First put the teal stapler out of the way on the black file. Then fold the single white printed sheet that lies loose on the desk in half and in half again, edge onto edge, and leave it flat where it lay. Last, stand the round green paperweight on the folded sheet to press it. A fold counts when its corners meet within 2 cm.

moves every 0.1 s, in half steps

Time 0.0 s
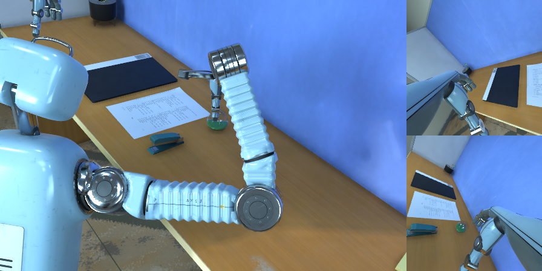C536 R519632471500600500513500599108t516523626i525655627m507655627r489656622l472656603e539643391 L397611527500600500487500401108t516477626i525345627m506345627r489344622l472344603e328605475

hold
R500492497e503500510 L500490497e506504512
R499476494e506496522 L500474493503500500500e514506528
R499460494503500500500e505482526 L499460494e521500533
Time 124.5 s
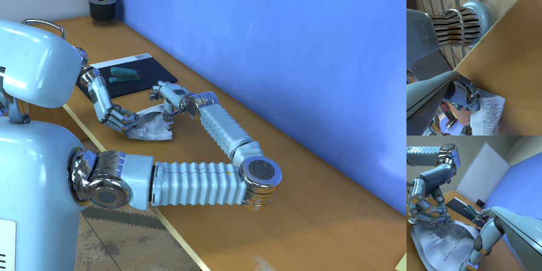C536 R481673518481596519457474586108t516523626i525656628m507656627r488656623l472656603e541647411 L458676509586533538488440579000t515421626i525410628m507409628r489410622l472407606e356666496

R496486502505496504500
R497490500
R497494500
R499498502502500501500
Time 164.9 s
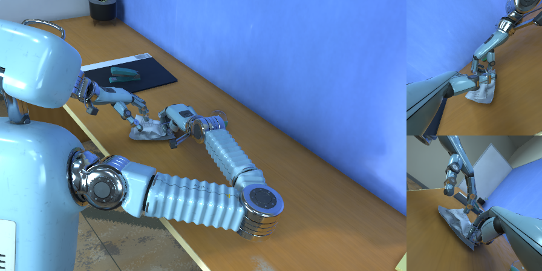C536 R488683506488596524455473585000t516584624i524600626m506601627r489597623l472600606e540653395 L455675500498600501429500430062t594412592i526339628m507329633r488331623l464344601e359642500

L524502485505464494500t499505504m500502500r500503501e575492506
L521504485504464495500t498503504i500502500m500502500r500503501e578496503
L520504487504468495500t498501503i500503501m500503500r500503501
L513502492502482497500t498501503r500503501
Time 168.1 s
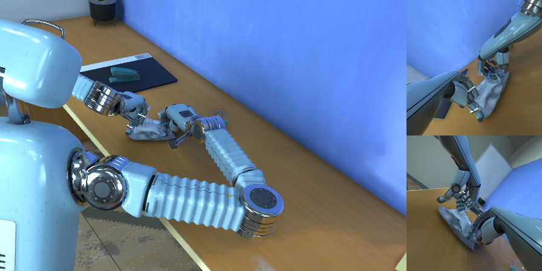C536 R488683506488596524455473585000t516584624i524600626m506601627r489597623l472600606e540653395 L461677503491599507465503406044t516444628i524384627m507384627r488383622l472381606e384629499

L503502510502496504500t500496500i500505500m500502500e511486496
L498502509500494503500t500495499i500501500m499500500e510496497
L500500507500496503500t500493500i500503500m500502500e508490496
L502502504500498503500t500497499i500498500m500499500e508486496
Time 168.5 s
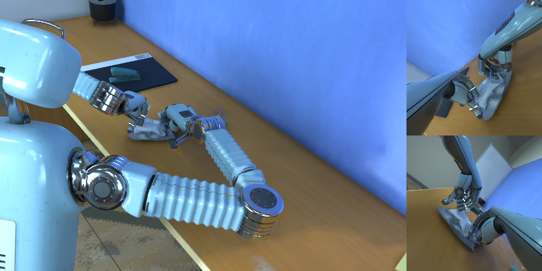C536 R488683506488596524455473585000t516584624i524600626m506601627r489597623l472600606e540653395 L461677505488599507468503405036t516438627i524386627m506385627r489383622l472381606e386626498

Lt500499500e504492498
L500500503
hold
hold
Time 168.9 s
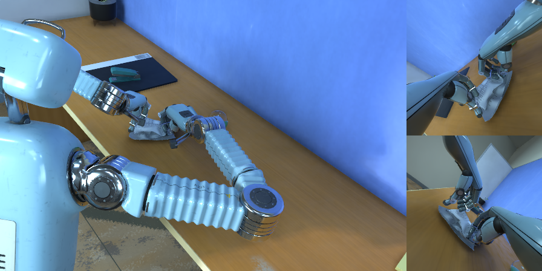C536 R488683506488596524455473585000t516584624i524600626m506601627r489597623l472600606e540653395 L462677505488599507468503405036t516437627i524385627m507384627r489383622l472381606e386625498

hold
L498512499503500500500
L498522499504500498500
L500524500
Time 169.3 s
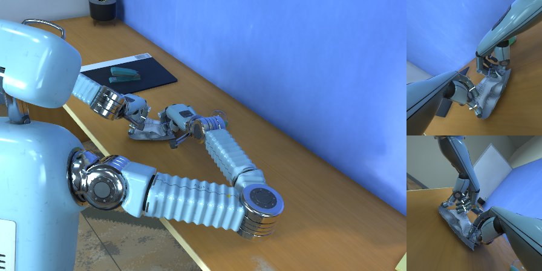C536 R488683506488596524455473585000t516584624i524600626m506601627r489597623l472600606e540653395 L461680505489599509468505405036t516437627i524385627m507384627r489383622l472381606e387627498

L500520500503500500500
L498518499
L500516500
hold
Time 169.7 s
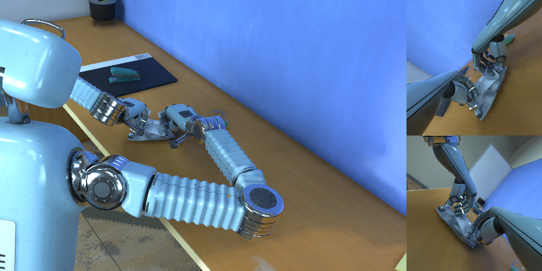C536 R488683506488596524455473585000t516584624i524600626m506601627r489597623l472600606e540653395 L462683505489599511468507405037t516438627i524384627m507384627r489383622l472381606e387629498

Li501500500
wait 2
L499508502496500502500i500500501
L499508502493500502500
hold
